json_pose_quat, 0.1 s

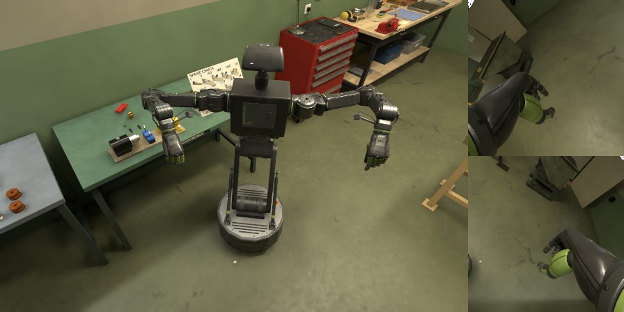R 399 -318 1147, 0 -1 -100, 87 50 0, 14, tips 15 27 125, 15 67 125, 7 44 74, -10 40 66, -21 39 60. L 327 471 1156, 1 0 -100, -99 17 -1, 17, tips 15 -24 124, 15 -69 126, 7 -44 74, -10 -41 66, -21 -39 59. Base. Camera 1158 4 1980, -70 -8 -71, -12 99 0
{"right": {"position": [0.399, -0.318, 1.147], "rotation": [0.003, 0.502, 0.865, -0.004], "gripper": 0.014, "thumb": [0.015, 0.027, 0.125], "index": [0.015, 0.067, 0.125], "middle": [0.007, 0.044, 0.074], "ring": [-0.010, 0.040, 0.066], "little": [-0.021, 0.039, 0.060]}, "left": {"position": [0.327, 0.471, 1.156], "rotation": [0.002, -0.644, 0.765, -0.003], "gripper": 0.017, "thumb": [0.015, -0.024, 0.124], "index": [0.015, -0.069, 0.126], "middle": [0.007, -0.044, 0.074], "ring": [-0.010, -0.041, 0.066], "little": [-0.021, -0.039, 0.059]}, "base": [0.000, 0.000, 0.000]}

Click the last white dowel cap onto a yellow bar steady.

{"right": {"position": [0.399, -0.317, 1.147], "thumb": [0.015, 0.026, 0.125]}, "left": {"position": [0.327, 0.472, 1.156], "index": [0.016, -0.069, 0.126]}, "base": [-0.006, 0.048, 0.000]}
